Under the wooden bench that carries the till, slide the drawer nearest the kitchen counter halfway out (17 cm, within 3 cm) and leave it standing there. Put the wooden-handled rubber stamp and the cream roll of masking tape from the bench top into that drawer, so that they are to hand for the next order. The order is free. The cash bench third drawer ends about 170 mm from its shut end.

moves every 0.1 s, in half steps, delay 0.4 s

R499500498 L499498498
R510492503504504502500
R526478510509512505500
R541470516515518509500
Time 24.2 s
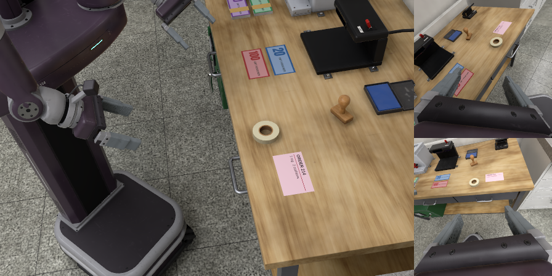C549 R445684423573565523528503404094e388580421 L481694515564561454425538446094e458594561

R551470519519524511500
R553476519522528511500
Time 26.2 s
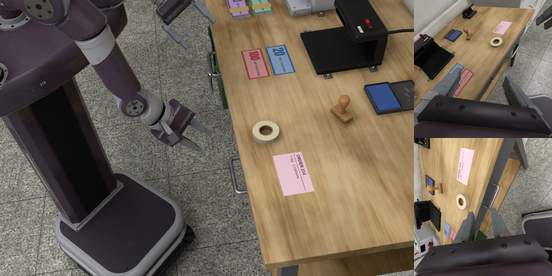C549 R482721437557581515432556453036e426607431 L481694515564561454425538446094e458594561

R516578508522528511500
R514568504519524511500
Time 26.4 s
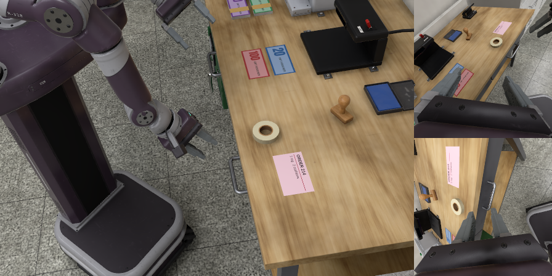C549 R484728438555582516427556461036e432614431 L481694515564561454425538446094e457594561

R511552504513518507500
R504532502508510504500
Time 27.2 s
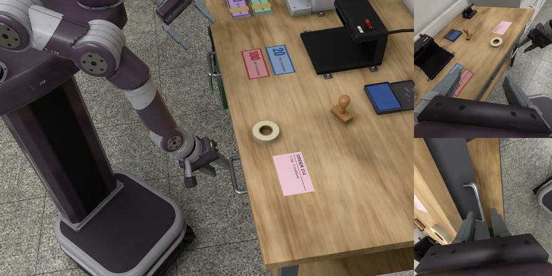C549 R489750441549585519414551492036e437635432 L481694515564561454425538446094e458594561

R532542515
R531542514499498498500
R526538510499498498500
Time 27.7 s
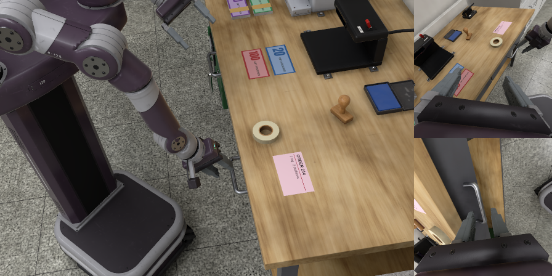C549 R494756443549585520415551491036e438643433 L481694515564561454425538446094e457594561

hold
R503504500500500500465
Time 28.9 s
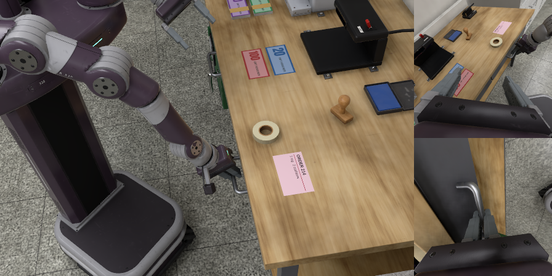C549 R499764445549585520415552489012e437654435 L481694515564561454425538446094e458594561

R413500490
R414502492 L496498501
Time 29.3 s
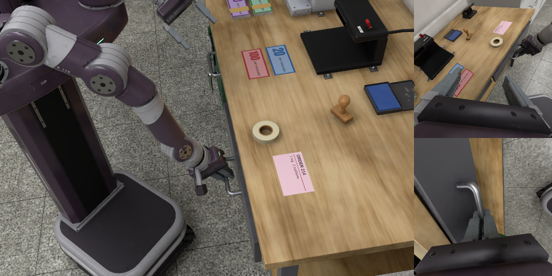C549 R490763444550584519416553488012e435649433 L481694515564561454425538446094e457594561

R420504492
R423504493
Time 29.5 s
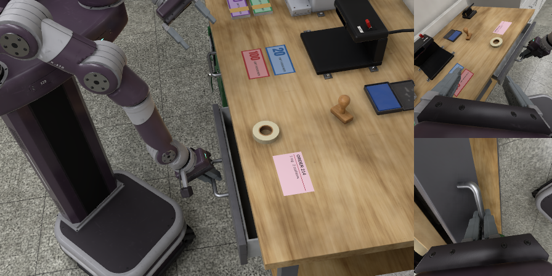C549 R480763442550585519416552488012e433647432 L481694515564561454425538446094e457594561

R435504495
R453504496
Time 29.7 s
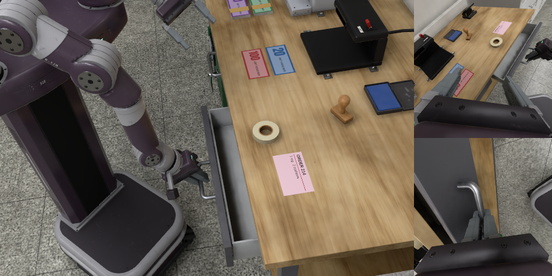C549 R472763441550584519416553488012e431645431 L481694515564561454425538446094e457594561

R472504500
L497498500
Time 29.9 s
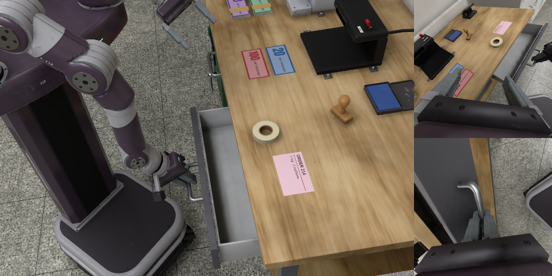C549 R464763440550584519416553488012e429645429 L481694515564561454425538446094e457594561

hold
hold
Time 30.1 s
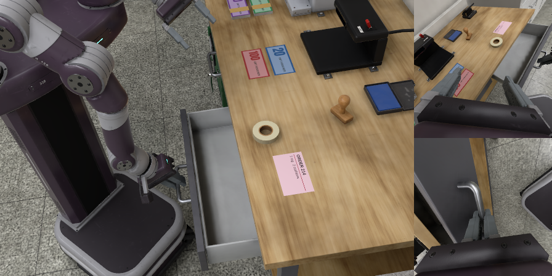C549 R458763440550584519416553488012e428645428 L481694515564561454425538446094e457594561

R491504502502500503524
hold
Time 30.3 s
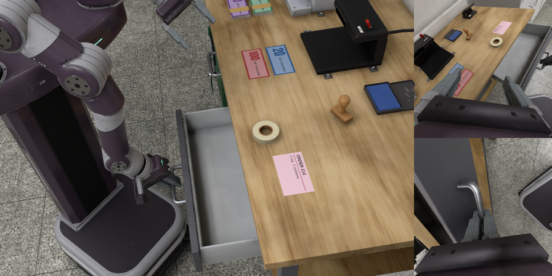C549 R456763439550584519416553488012e428645427 L481694515564561454425538446094e457594561

hold
hold
hold
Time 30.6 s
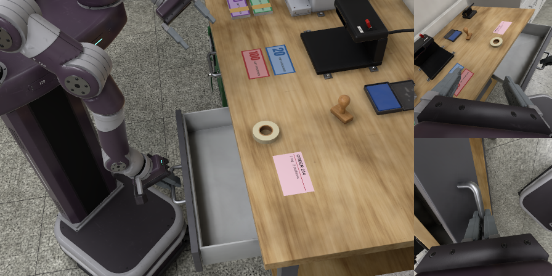C549 R456763439550584519416552488013e428645427 L481694515564561454425538446094e457594561

hold
hold
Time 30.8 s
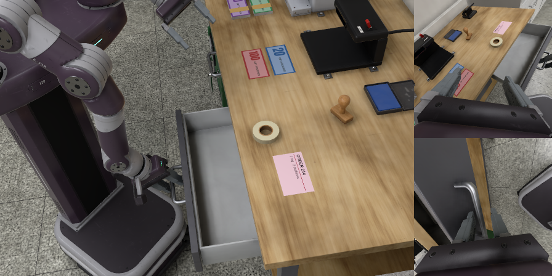C549 R456764440549585520415551489036e428645427 L481694515564561454425538446094e457594561

hold
R497498500
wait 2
R487478493 L509500493508508497500
R472458487499500498500 L520500484513516494500
R463446479 L530500476519520492500
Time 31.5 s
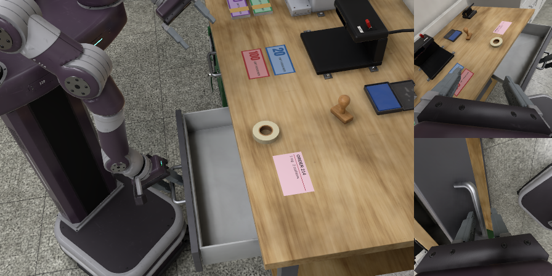C549 R455764440549585520415551489036e428645427 L481694515564561454425538446094e457594561

R457440468499500498500 L537500476524524491500
R454442455 L538502474524526491500
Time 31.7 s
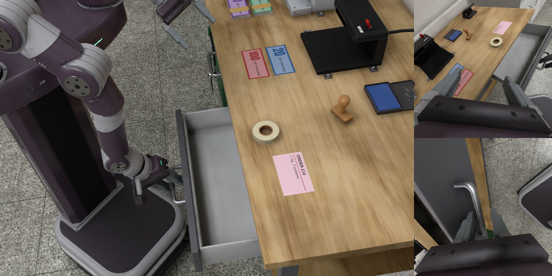C549 R454760439549585520415552489036e428643426 L483694514563562453423541451094e459593559

R455448449500500500540 L537502476524528491500
R464460457500500500540 L537500476525528490500
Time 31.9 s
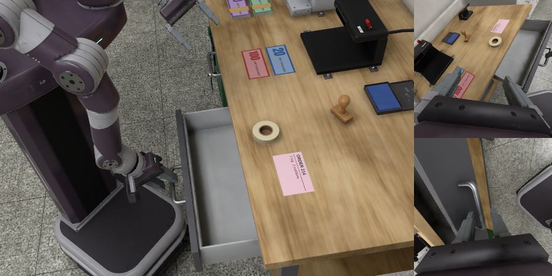C549 R451756437549585520415552488036e427638424 L485695512561564453421545458094e464592553

R474472470500500500540 L538500474525528490500
R485486484500500500519 L538500474524526491500
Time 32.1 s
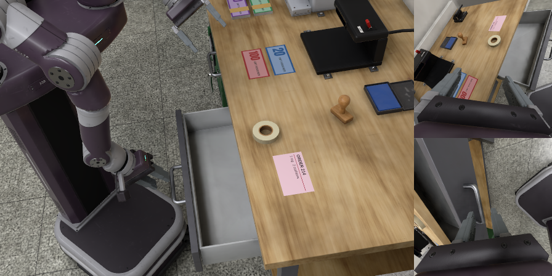C549 R446749432550585519416552488036e424631418 L490695510559566453419551470094e468590546

L535502477524526491500
R497498500 L535504477525526490500
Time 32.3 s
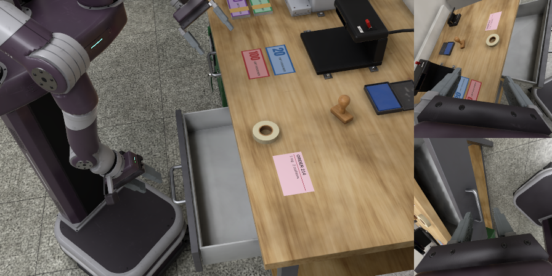C549 R442744428550585519416552488075e421627412 L494696507556569453418556485094e471588539

L533504477525528490500
L528504475524528491500
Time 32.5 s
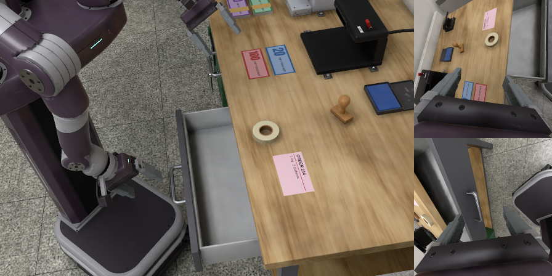C549 R440743426550585519416552488094e420625409 L499696504553571454420559499094e473586533

L526506474524526491500
L524508473523526490500
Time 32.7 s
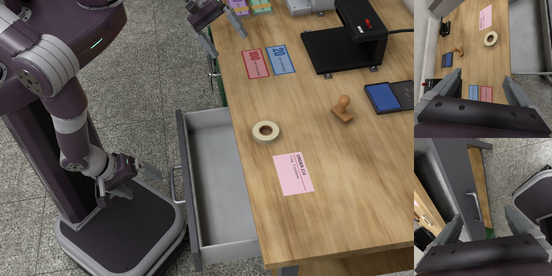C549 R440743426550585519416552488094e420625409 L503697501551573456422562513094e474585528

L522508473523528490500
L519510472525528490500
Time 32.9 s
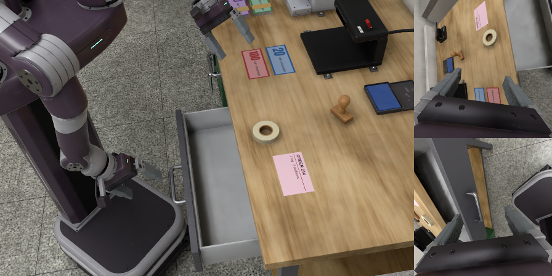C549 R440743425550585519416552488094e420625409 L508698498548576458428562530094e475585524

L518512471525526490500
L515512470524526491500
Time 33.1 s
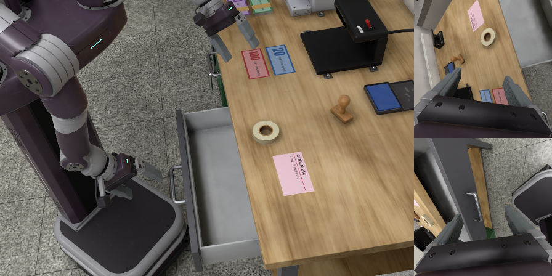C549 R440743425550585519416552488094e420625409 L510699495547578459434562543094e476585519

L510514471524526491500
L509514470524526491500
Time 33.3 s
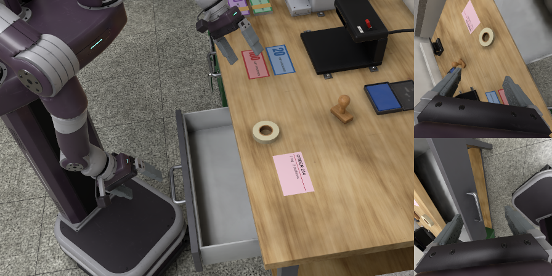C549 R440743426550585519416552488094e420625409 L513701492546580462442559556094e476586515

L509516470525526490500
L505518471525528490500
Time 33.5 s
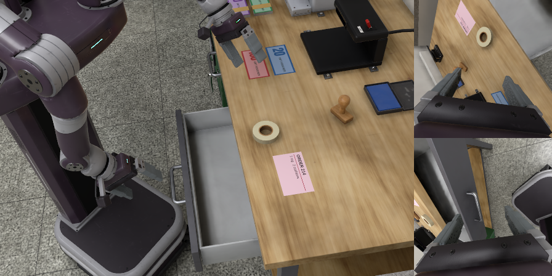C549 R440743425550585519416552488094e420625409 L515703489545582465450555567094e476587511

L502518468524528491500
L499518467524526491500
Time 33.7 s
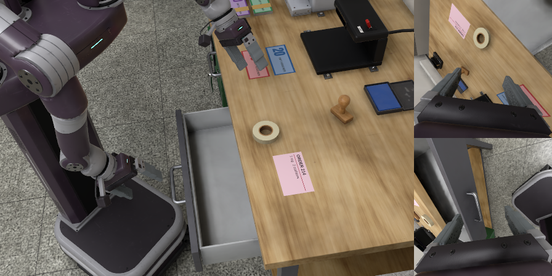C549 R440743425550585519416552488094e420625409 L516705485544584468460550576094e476588507

L498520466525526490500
L495524465525526490500
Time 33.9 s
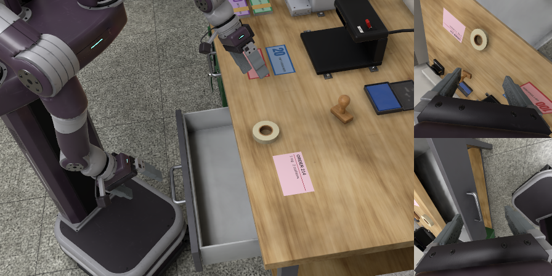C549 R440743425550585519416552488094e420625409 L517707483544585471468545583094e476590503

L494524467524528491500
L491524466524528491500
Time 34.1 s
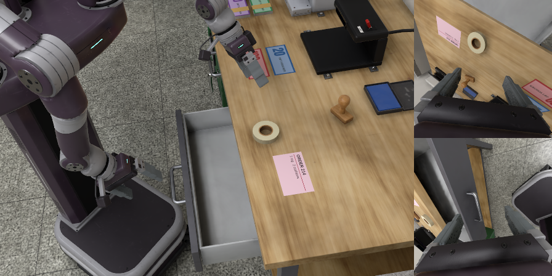C549 R440743425550585519416552488094e420625409 L517710478544586475481536591094e476592499

L490524465524526491500
L489524463524526491500
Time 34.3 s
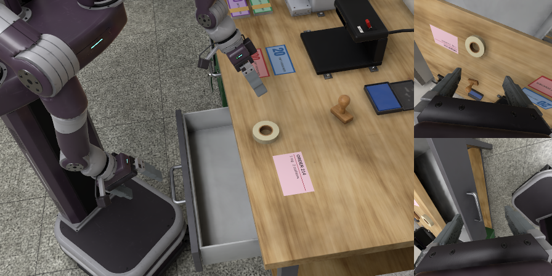C549 R440743425550585519416552488094e420625409 L517712475545587478489530595094e475595494

L488524466524526491500
L492520473519522492500
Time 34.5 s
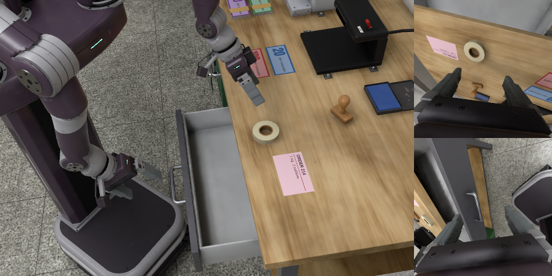C549 R440743425550585519416552488094e420625409 L516716470546587482503519598094e475597489

L495514481512516493500
L495506491505508496500
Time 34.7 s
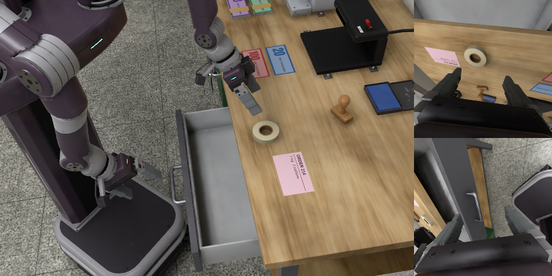C549 R440743425550585519416552488094e420625409 L515718467547587485510511599094e474600484

L496498498502502499500
hold
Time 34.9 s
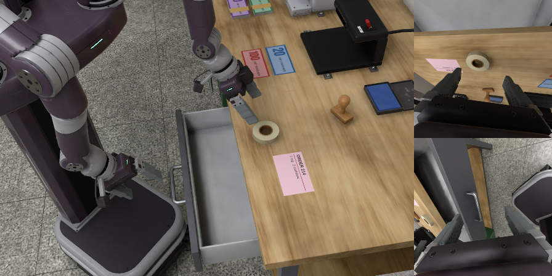C549 R440743425550585519416552488094e420625409 L514721463548587488521502598094e474603480

L498498501
hold
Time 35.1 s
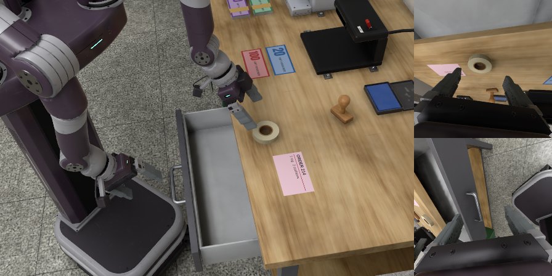C549 R440743425550585519416552488094e420625409 L514722463549586488523500597094e473604478

hold
hold
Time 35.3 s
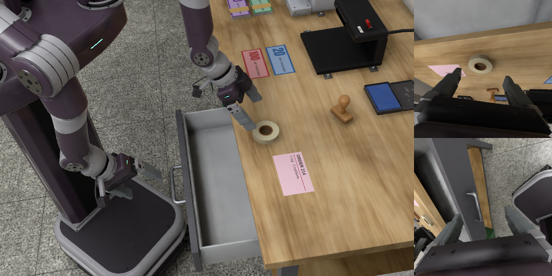C549 R440743425550585519416552488094e420625409 L514722463549586488523500597094e473604478

L497496502
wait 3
L512522493
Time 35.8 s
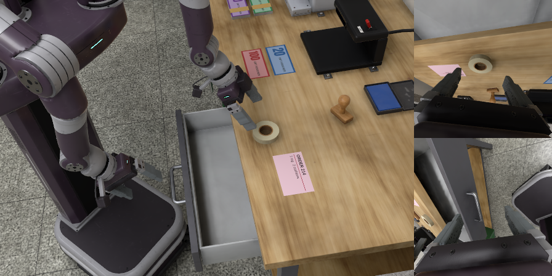C549 R440743425550585519416552488094e420625409 L514721463549586488523500597094e473604478

L526544484
L529550482
L527548486
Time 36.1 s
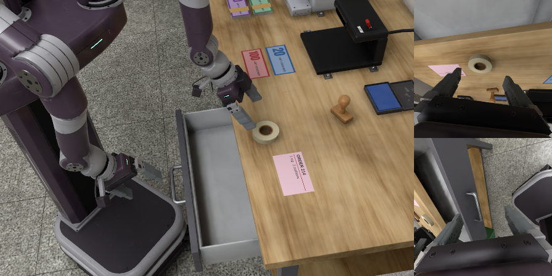C549 R440743425550585519416552488094e420625409 L514721463549586488523500597094e473603478

L521540491
L516530495
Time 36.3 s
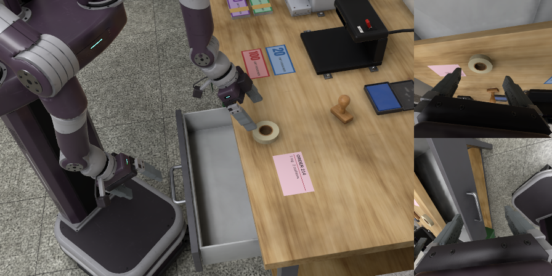C549 R440743425550585519416552488094e420625409 L517726461549586489523500597094e475609477

L509514498
L502502499
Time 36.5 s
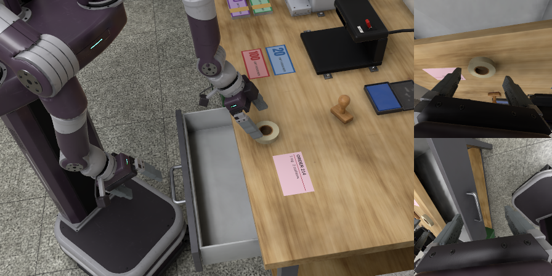C549 R440743425550585519416552488094e420625409 L519731460549587489523500597094e478615476

hold
L498500501500502500460
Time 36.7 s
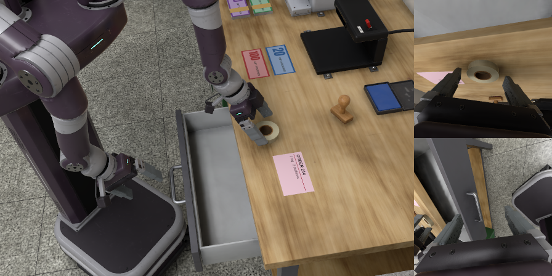C549 R440743425550585519416552488094e420625409 L522735459549587489523500597094e479619475

L498500501500502500460
L500500500500500500460
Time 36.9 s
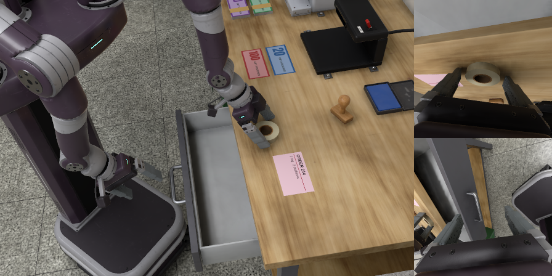C549 R440743425550585519416552488094e420625409 L523736459549586489523500597094e479619475

L500500500500500500490
L498500501499500498490
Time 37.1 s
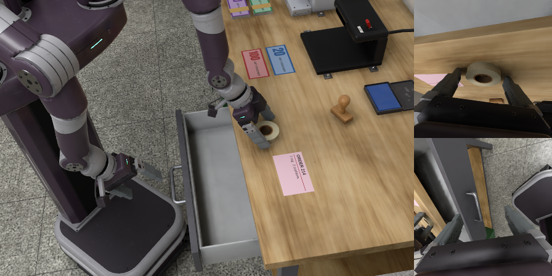C549 R440743425550585519416552488094e420625409 L523736459549586489523500597094e479619475

L498500501500500500490
hold
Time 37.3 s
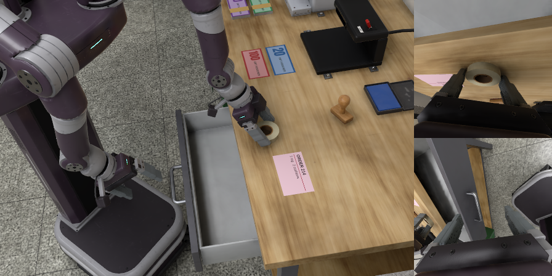C549 R440743425550585519416552488094e420625409 L523736459549586488523500597070e479619475

hold
hold
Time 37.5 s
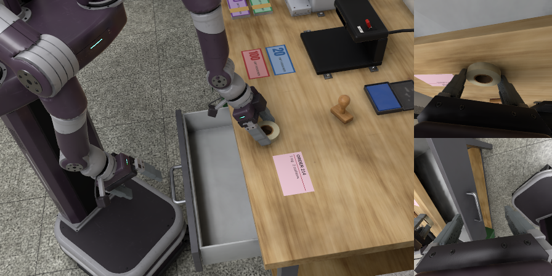C549 R440743425550585519416552488094e420625409 L523736459549586488523500597070e479619476

hold
L497482500500510500500
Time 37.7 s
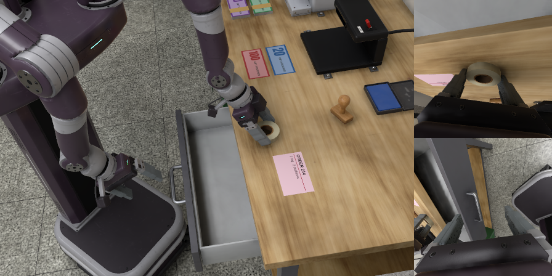C549 R440743425550585519416552488094e420625409 L523736459549587489523500597070e479619476

L498462497500522500500
R498498501 L494452492499530498500
L487452487500534500500
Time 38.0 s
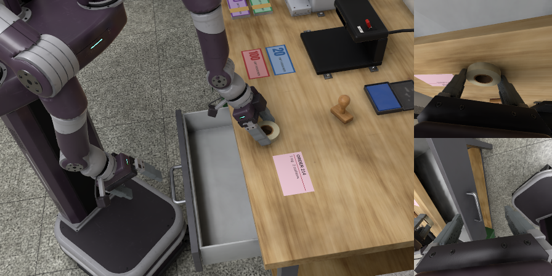C549 R440743425550585519416552488094e420625409 L523736459549587488524500597070e479619476

L481462477500538500500
L477476467500538500500
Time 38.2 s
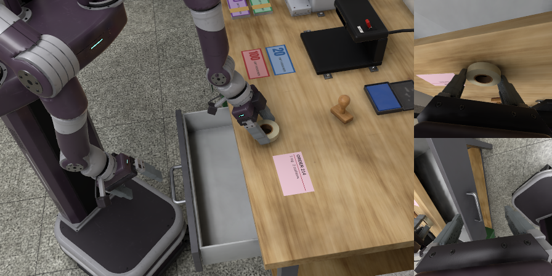C549 R440743425550585519416552488094e420625409 L523732458548586485531500595070e479616477

L466488458498538501500
L459498451498538501500
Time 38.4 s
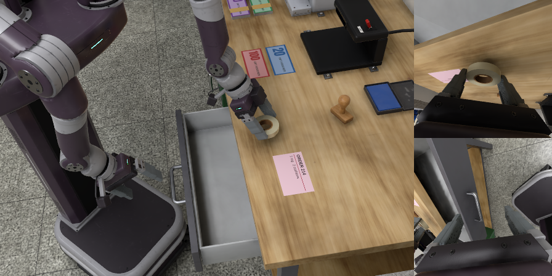C549 R440743426550585519416552488094e420625409 L521727457546586478544500590070e478611480

L456506448500538500500
L454510445500540500500
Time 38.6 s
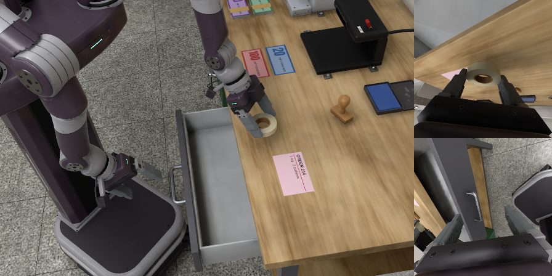C549 R440743425550585519416552488094e420625409 L518724452541586471559499581070e477608480

L452510443498540501500
L452510446498538501500
